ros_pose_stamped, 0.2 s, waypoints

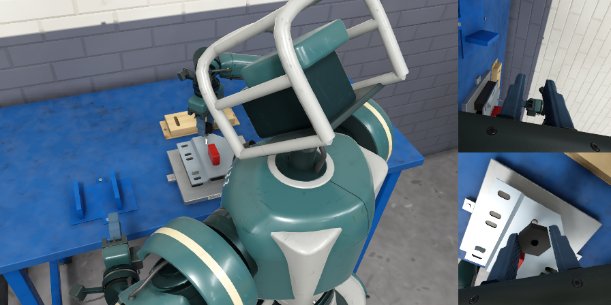R 452 -233 122, 1 1 -100, 22 -98 0, 38. L 345 160 162, 83 -55 1, -1 0 100, 24. Base. Camera -186 436 920, 46 -55 -70, -75 -66 3
right_pose: {position: {x: 0.4517, y: -0.2330, z: 0.1215}, orientation: {x: -0.994, y: -0.111, z: -0.004, w: 0.003}}
right_gripper: {position: 0.0377}
left_pose: {position: {x: 0.3454, y: 0.1597, z: 0.1625}, orientation: {x: 0.621, y: 0.330, z: 0.339, w: 0.625}}
left_gripper: {position: 0.0241}
base: {forward: 0.0000, left: 0.0000, turn_left: 0.000}

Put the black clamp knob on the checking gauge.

right_pose: {position: {x: 0.4510, y: -0.2319, z: 0.1172}, orientation: {x: -0.993, y: -0.117, z: -0.003, w: 0.006}}
right_gripper: {position: 0.0004}
left_pose: {position: {x: 0.3454, y: 0.1595, z: 0.1625}, orientation: {x: 0.621, y: 0.330, z: 0.339, w: 0.625}}
base: {forward: -0.0001, left: 0.0000, turn_left: 0.000}
